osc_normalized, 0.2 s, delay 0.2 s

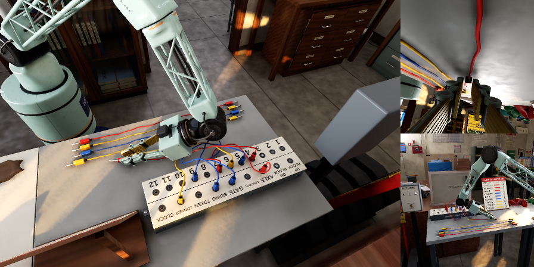R 304 -528 28, -83 26 -50, -30 -95 0, 19. Base. Camera 361 -997 700, 27 56 -79, 93 -38 5

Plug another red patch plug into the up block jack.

[0.000, 0.000, 0.000, 0.000, 0.000, 0.000, 1.00, 0.000, 0.000, 0.000]
